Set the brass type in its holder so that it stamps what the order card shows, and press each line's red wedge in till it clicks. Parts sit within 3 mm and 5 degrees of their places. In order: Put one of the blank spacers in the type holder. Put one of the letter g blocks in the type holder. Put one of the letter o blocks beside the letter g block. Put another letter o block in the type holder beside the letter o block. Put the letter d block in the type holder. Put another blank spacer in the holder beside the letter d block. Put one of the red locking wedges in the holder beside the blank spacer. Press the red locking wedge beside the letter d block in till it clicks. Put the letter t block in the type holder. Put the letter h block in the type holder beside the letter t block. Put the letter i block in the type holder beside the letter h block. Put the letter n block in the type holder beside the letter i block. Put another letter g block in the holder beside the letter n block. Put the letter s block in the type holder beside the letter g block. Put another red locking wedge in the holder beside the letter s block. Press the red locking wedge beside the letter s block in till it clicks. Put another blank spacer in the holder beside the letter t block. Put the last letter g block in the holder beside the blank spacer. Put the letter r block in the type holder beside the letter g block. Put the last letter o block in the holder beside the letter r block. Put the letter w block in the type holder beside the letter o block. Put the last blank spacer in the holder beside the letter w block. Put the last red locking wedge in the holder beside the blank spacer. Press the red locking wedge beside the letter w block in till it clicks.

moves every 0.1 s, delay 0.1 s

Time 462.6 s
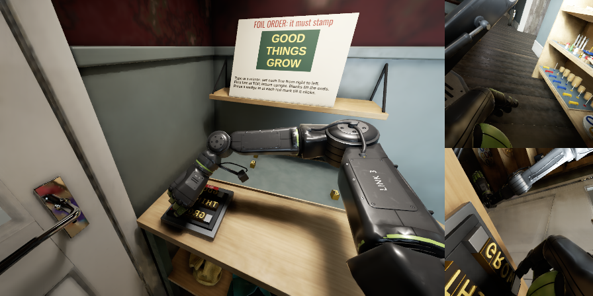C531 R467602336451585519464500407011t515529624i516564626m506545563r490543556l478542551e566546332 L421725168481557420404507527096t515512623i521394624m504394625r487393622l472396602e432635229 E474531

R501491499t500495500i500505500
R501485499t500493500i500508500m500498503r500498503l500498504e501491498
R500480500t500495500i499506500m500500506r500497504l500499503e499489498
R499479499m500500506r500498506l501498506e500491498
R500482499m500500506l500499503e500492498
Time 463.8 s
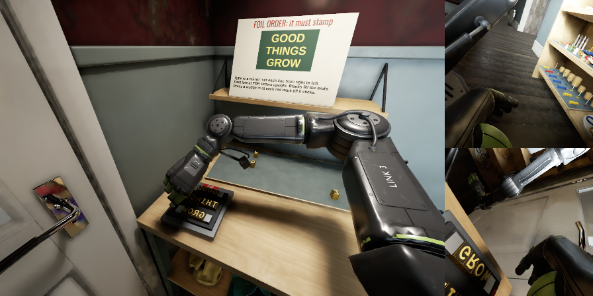C531 R467591336451585519464500407021t515521624i515572626m506543574r490540566l479540559e566540331 L421725168481557420404507527096t515512623i521394624m504394625r487393622l472396602e432635229 E474531

R501500499l500499501
hold
hold
hold
R500499499 B497497500
B488488501
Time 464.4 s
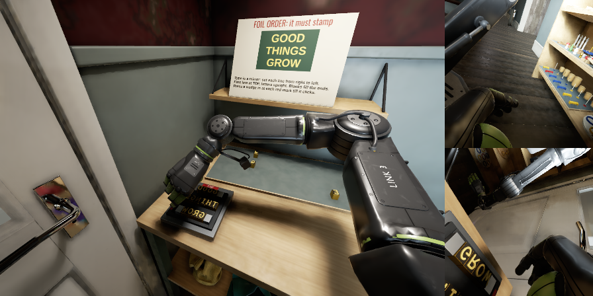C531 R468591336451585519464500407021t515521624i515572626m506543574r490540566l479539560e567540330 L421725168481557420404507527096t515512623i521394624m504394625r487393622l472396602e432635229 E474531

B478477501
B469468501
B466466501
B470469502
B479478502
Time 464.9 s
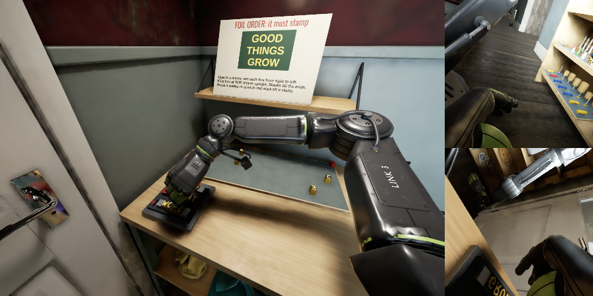C530 R467591336451585519464500407021t515521624i515572626m506543574r490540566l479539560e565541331 L420725169481557420404506527096t515512623i521394624m504394625r487393622l472396602e430635230 E474531

hold
hold
hold
hold
L502499500
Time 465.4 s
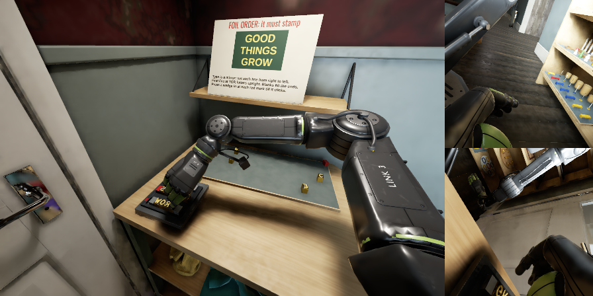C531 R468591336452585519464500407021t515521624i515572626m506543574r490540566l479539560e568540330 L421725168481556420404507527096t515512623i521394624m504394625r487393622l472396602e433635229 E474531

hold
hold
hold
hold
R509500500500502500500t500505500i500495500
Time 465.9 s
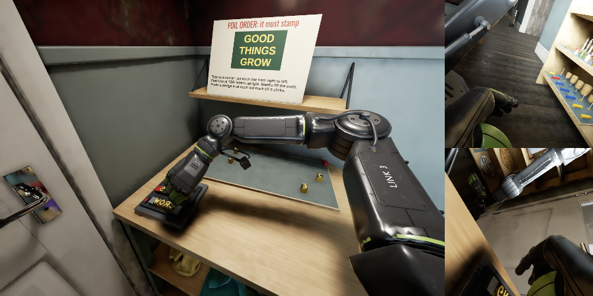C531 R468591336451585519464500407021t515521624i515572626m506543574r490540566l479539560e567541331 L421725168481557420404507527096t515512623i521394624m504394625r487393622l472396602e432635229 E474531

R520501501500505500500
R532501502500508500500
R542501504500512500500t500503500i500496499e543503481
R551501506500516500500t500509498i501490497m500500498r500500498l500501498e552505473
R558501507500520500500t500501500i500497500m500501500r500500501l500501500e556511465
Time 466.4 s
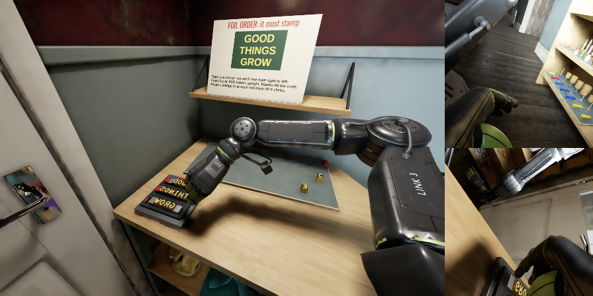C531 R486592338455585527447500415010t515528624i515564625m506543574r490540565l479539559e586543322 L421725168481557420404507527096t515512623i521394624m504394625r487393622l472396602e431635229 E474531

R561501509500523500500i500503501r500500501e555517459
R561501511500524499500t500496501m500500501
R559501513500525499500
R557501516500525499500
R558500520500525499500
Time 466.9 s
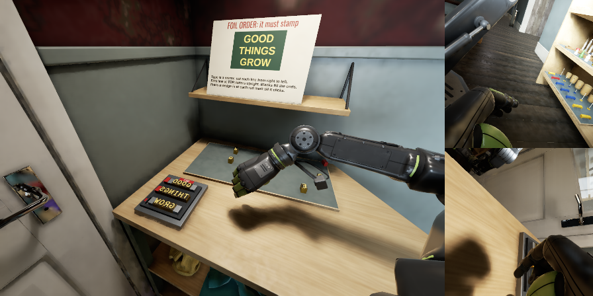C530 R519593346471585544416500446013t515527624i516567626m506543574r490540566l478540560e612557299 L420725168481557420404506527096t515512623i521394624m504394625r487393622l472396602e431635229 E474531

R558499522499525499500
R556497524499524499500
R554496526500522499500e507520478
R553497529500520499500
R553498532500518499500
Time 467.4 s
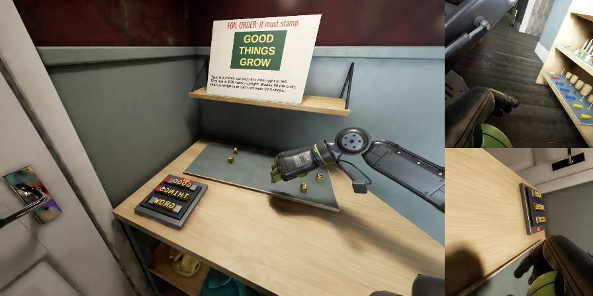C530 R550592359492585551401499486013t515527624i516567626m506543574r490540566l478540560e618569283 L420725169481557420404506527096t515512623i521394624m504394625r487393622l472396602e431635230 E474531

R553499533500514499500
R551498534500510499500
R550498536
R549499538
R548500539
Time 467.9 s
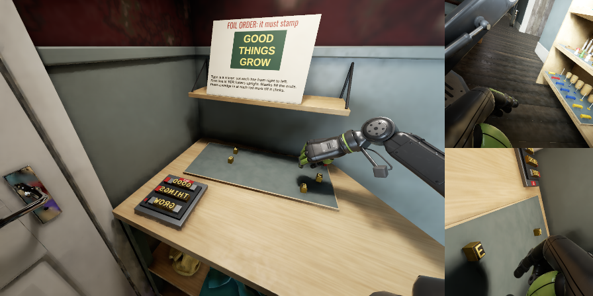C530 R579592377500586551400499501013t515527624i516567626m506543574r490540566l478540560e617566286 L420725169481557420404506527096t515512623i521394624m504394625r487393622l472396602e431635230 E474531

R547501538
R543503534
R537505530
R530507525
R524508520
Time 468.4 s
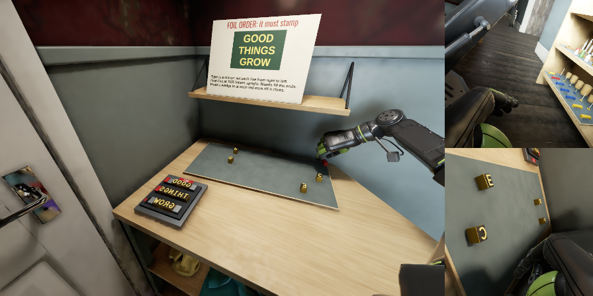C531 R601595394500586552400499501013t515527624i516567626m506543574r490540566l478540560e609555302 L420725168481556420404506527096t515512623i521394624m504394625r487393622l472396602e431635229 E474531

R516509514
R509508508
R504504504
hold
hold
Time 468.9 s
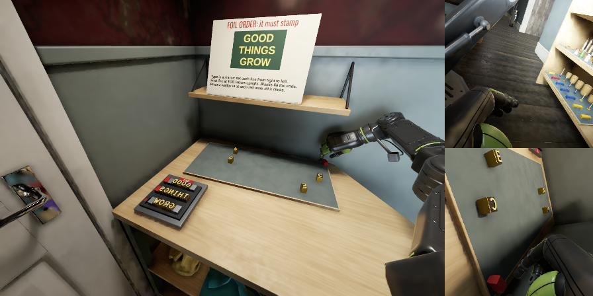C531 R606598399500586552400500501013t515527624i516567626m506543574r490540566l478540560e603554310 L420725168481557420404506527096t515512623i521394624m504394625r487393622l472396602e431635229 E474531

R499499499
R499501499
R498507499500501500500
R498514499
R499514499500501500500
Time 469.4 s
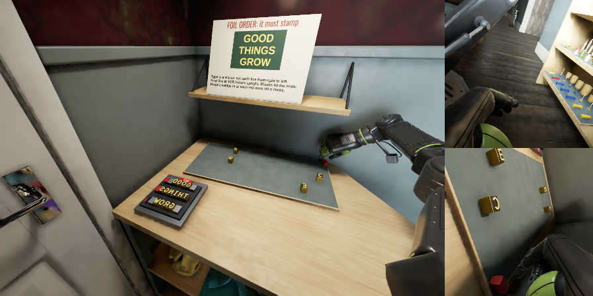C531 R606602399501586552400500502013t515527624i516567626m506543574r490540566l478540560e604555309 L420725168481557420404506527096t515512623i521394624m504394625r487393622l472396602e431635229 E474531

R499510499
R499504499
hold
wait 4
R498498500
hold
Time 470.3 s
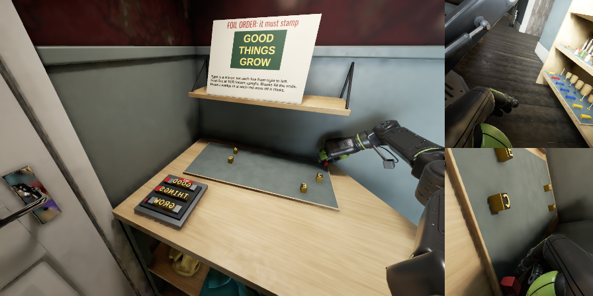C531 R606605398501586552400500502013t515527624i516567626m506543574r490540566l478540560e604556308 L420725168481557420404506527096t515512623i521394624m504394625r487393622l472396602e431635229 E474531

hold
hold
Rt500505500i500495500
R499499499
Rt500505500i500494500
Rt500504500i500494500
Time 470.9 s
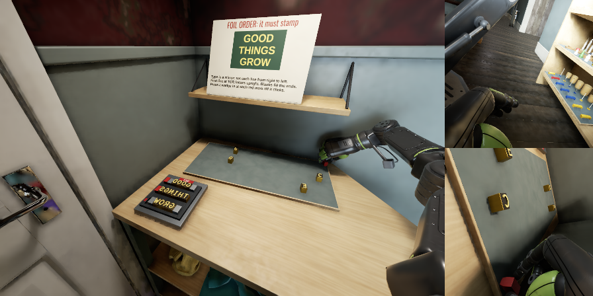C531 R606604398501586552400500502006t515532624i516562626m506543574r490540566l478540560e604556308 L420725168481557420404506527096t515512623i521394624m504394625r487393622l472396602e431635229 E474531

Rt500504500i500494500
Rt500504500
Rt501512496i502487495m500500499r500500499l501500499
Rt503524490i505476488m500500497r500500497l501500497
Rt503526488i505474487
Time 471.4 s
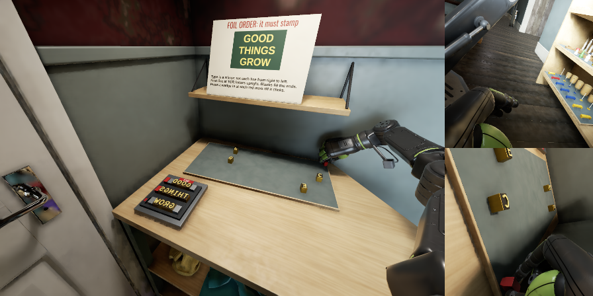C531 R606604398501586552400500502001t515534624i516557625m506543573r490540565l479540559e604556308 L420725168481557420404506527096t515512623i521394624m504394625r487393622l472396602e431635229 E474531

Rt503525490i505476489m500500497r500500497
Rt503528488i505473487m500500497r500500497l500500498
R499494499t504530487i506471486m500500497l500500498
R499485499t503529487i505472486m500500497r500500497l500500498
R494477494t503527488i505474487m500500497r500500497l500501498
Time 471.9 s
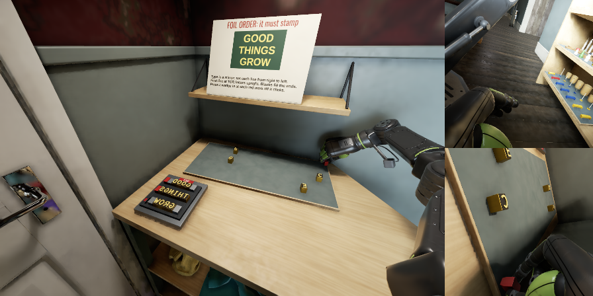C531 R606602398501586552400500502001t515534624i516557625m507544568r490540561l479540555e604556308 L420725168481557420404506527096t515512623i521394624m504394625r487393622l472396602e431635229 E474531

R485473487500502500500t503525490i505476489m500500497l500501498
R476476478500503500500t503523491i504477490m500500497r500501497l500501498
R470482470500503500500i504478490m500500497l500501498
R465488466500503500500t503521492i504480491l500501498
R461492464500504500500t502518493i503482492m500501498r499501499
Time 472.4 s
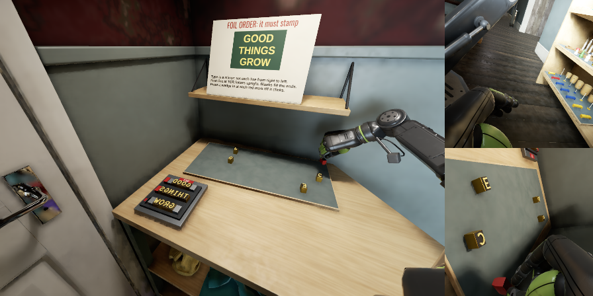C530 R593592386504585552400500507000t516541622i518550623m507544564r490541557l478541552e615561291 L420725168481557420404506527096t515512623i521394624m504394625r487393622l472396602e431635229 E474531

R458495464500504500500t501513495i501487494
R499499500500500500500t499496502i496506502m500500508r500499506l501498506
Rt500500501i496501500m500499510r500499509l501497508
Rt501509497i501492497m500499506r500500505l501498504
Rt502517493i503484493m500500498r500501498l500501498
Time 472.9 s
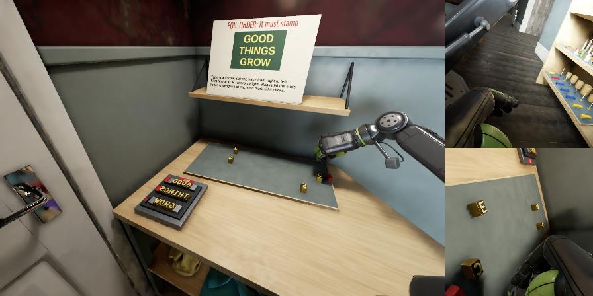C531 R590591382505585552400500509000t515540623i517552624m507543572r490540564l479539558e617563287 L420725168481556420404506527096t515512623i521394624m504394625r487393622l472396602e431635229 E474531

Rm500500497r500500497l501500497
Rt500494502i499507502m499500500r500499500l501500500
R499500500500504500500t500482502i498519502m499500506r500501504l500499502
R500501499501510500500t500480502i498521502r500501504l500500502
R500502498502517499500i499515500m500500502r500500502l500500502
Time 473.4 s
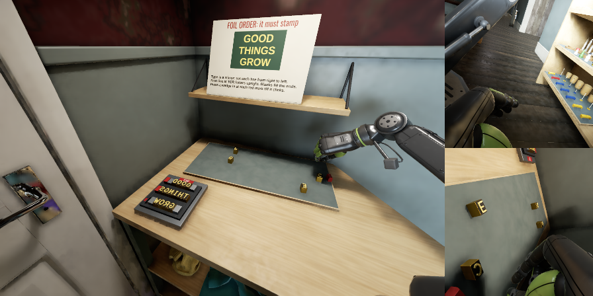C531 R590591382509585552401500516012t515528625i516566626m506543574r490541564l479539557e618564285 L420725168481557420404506527096t515512623i521394624m504394625r487393622l472396602e431635229 E474531

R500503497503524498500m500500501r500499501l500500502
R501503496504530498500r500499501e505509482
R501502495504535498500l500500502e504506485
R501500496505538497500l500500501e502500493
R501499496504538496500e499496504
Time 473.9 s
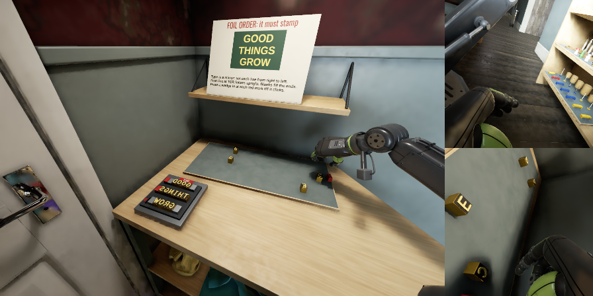C530 R592593380540581543426502567022t515521625i515572625m506543575r490540566l479539560e620566278 L420725169481557420404506527096t515512623i521394624m504394625r487393622l472396602e431635230 E474531

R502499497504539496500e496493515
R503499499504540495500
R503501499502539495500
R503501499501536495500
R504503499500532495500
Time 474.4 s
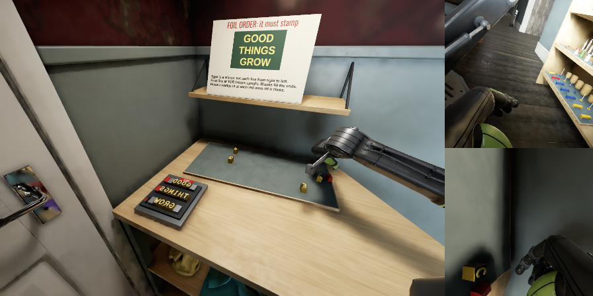C531 R595593377565575509486500599022t515521625i515572625m506543575r490540566l478539560e616561291 L420725168481557420404506527096t515512623i521394624m504394625r487393622l472396602e431635230 E474531

R503506499500526495500
R502508499499520496500
R502509499499514498500
R501508499500509499500
hold
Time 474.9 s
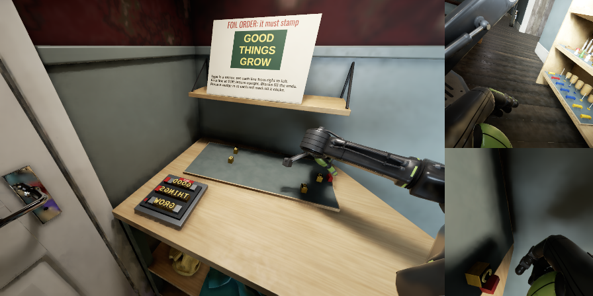C531 R597597376568572487519500598022t515521625i515572625m506543575r490540566l478539560e610558301 L420725168481557420404506527096t515512623i521394624m504394625r487393622l472396602e431635230 E474531

hold
hold
R498508498
R498517497500499500500
R499518498
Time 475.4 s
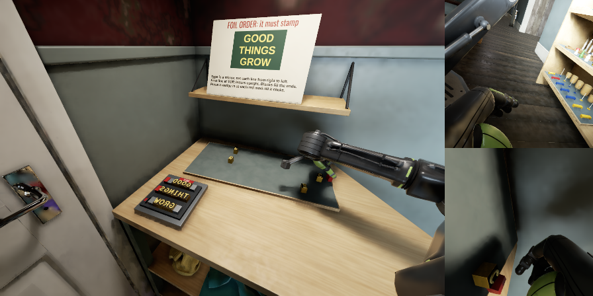C531 R596601375568572486519500598022t515521625i515572625m506543575r490540566l478539560e610558301 L420725168481557420404506527096t515512623i521394624m504394625r487393622l472396602e431635230 E474531

R500513499
hold
R499501500
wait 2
Rt500506499i499495500
Ri500490500
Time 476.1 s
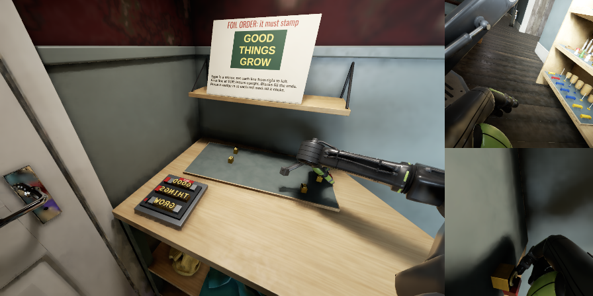C531 R596605375568572487519500598022t515521625i515572625m506543575r490540566l478539560e610559301 L420725168481557420404506527096t515512623i521394624m504394625r487393622l472396602e431635230 E474531

Rt500506500
Ri500495500
Rt500503500i500497500
Rt501506498i501493498m500500499
Rt502519494i503480493m500500497r500501498l500500498
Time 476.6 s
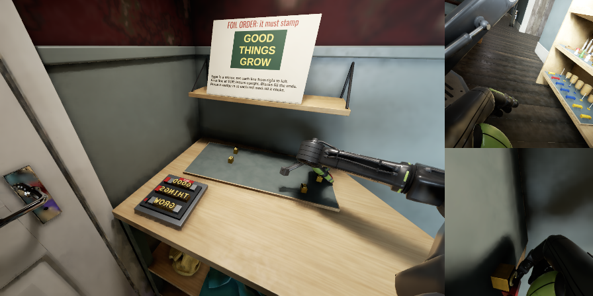C531 R596605375568572487519500598011t515527625i515564626m506543575r490540566l478539560e610559301 L420725168481557420404506527096t515512623i521394624m504394625r487393622l472396602e431635230 E474531

Rt504530488i506469486r500500497l501500497
Rt503530488m500500497
Rt503530488m500500497r500500497l501501497
Rt503529489i505472487m500500497r500500497
Rt503526491i505474489m500500497l500500498
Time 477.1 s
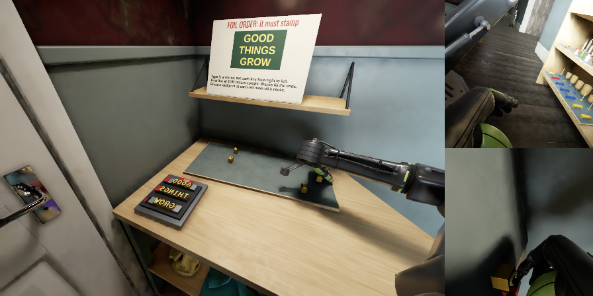C531 R596605375568572487519500598008t515529624i516561625m506544570r490540561l479540555e610559301 L420725168481557420404506527096t515512623i521394624m504394625r487393622l472396602e431635230 E474531

Rt502523492i504477490m500500497r500500497l500500498
R499498500t502520494i503480493m500500497l500500498
R499490500t502518495i503482494m500500497r500501497l500501498
R499481499500500501500t502517495i503483494m500500497l500501498
R497478494501498507500t501515496i502485495m500500497
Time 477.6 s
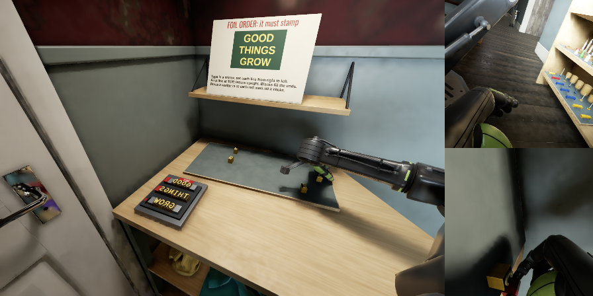C531 R596601375568572487519500598009t515529624i516562625m506544565r490541558l479540552e610558301 L420725168481557420404506527096t515512623i521394624m504394625r487393622l472396602e431635230 E474531

R494480489502497514500t501513496i502486495m500501498r499501499l500501499
R493483488503497517500i502487495r499501499l500501499
R493487489503497518500t501513497i502487496m500501499
R494491490502497518500t501515496i502486495r500501499
R494492491502497519500t502520494i503482493
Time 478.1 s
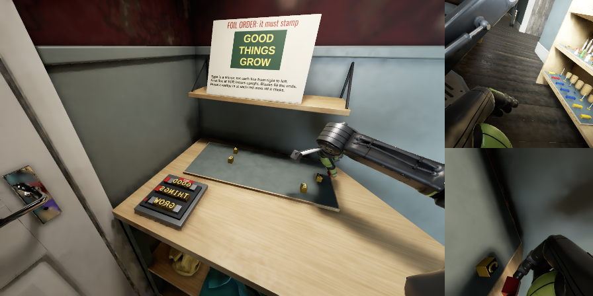C530 R592594370544590494513500599010t515528624i515562625m506545563r490542556l478542551e616560290 L420725168481557420404506527096t515512623i521394624m504394625r487393622l472396602e431635230 E474531

R495494494502496519500i503481493r500501499e507512479
R497495497502496519500t502520494
R498498500502497518500t502521494i503481493
R499499502501497518500
R500499506501497519500
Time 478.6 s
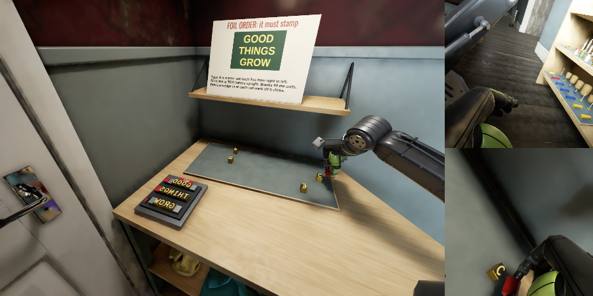C530 R590593369511599499507500600009t515529624i515562625m506545562r490543556l478542551e619566281 L420725168481557420404506527096t515512623i521394624m504394625r487393622l472396602e431635229 E474531

R502499509501497519500t502519494
R504501511501497518500t502518495i503482494
R504501514501497518500t502517495i503483494
R505502517500496519500t502516495
R506504520500496519500i503484495
